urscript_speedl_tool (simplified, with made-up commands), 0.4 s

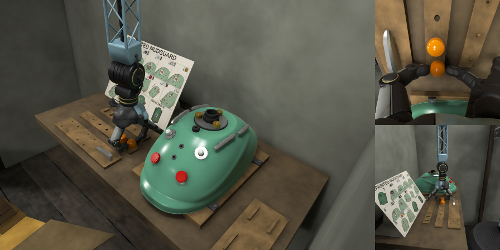R -160 608 732, 0 100 0, 66 0 75, 33, tips 0 -29 158, 30 124 157, 0 28 160, -30 123 158. Base. Camera 626, 4 57 82, 100 -7 0

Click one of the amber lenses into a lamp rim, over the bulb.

speedl(in_tool([0.000, 0.000, -0.015, 0.00, 0.00, 0.00]), a=5)
rq_move(205)
set_thumb([0.000, -0.001, -0.004])
set_index([0.000, -0.001, 0.003])
set_middle([0.000, -0.008, -0.004])
set_ring([0.000, -0.005, 0.001])
set_base([0.000, 0.000, 0.000])
